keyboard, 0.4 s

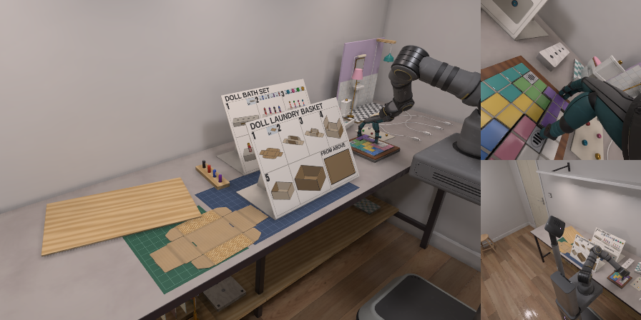R 559 602 1375, -5 100 -3, -60 -1 80, 71, tips 12 -4 104, 18 79 106, 4 80 106. Base. Camera 636, 1 46 89, 100 -1 0

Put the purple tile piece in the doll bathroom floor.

> z8 thumb 0 -2 0 index 0 5 0 middle 0 4 0
